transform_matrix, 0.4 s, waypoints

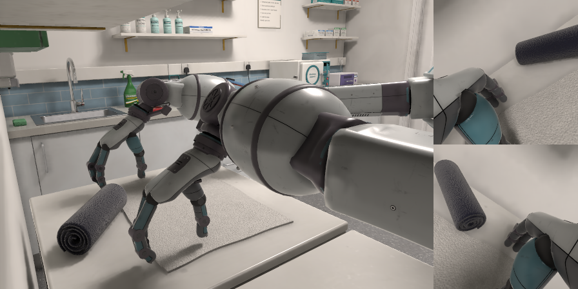R 1030 21 894, 1 0 -100, 72 70 1, 90, tips 21 2 154, 30 113 155, 6 113 154. L 780 294 886, -1 0 -100, -72 -69 1, 90, tips 22 -3 154, 30 -113 155, 6 -113 154. Camera 591 792 1200, 20 -95 -26, -98 -20 -3
right matrix: -0.695 0.719 0.007 1.030 0.719 0.695 0.003 0.021 -0.003 0.008 -1.000 0.894; gripper: 0.090; thumb: 0.021 0.002 0.154; index: 0.030 0.113 0.155; middle: 0.006 0.113 0.154
left matrix: 0.693 -0.721 -0.010 0.780 -0.721 -0.693 -0.004 0.294 -0.004 0.010 -1.000 0.886; gripper: 0.090; thumb: 0.022 -0.003 0.154; index: 0.030 -0.113 0.155; middle: 0.006 -0.113 0.154

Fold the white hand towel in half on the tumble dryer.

right matrix: -0.696 0.718 0.009 1.032 0.718 0.696 0.004 0.025 -0.003 0.009 -1.000 0.883; gripper: 0.091; thumb: 0.021 0.002 0.153; middle: 0.006 0.114 0.154
left matrix: 0.691 -0.723 -0.005 0.784 -0.723 -0.691 -0.004 0.297 0.000 0.006 -1.000 0.874; gripper: 0.091; thumb: 0.022 -0.003 0.153; index: 0.030 -0.114 0.155; middle: 0.006 -0.114 0.154
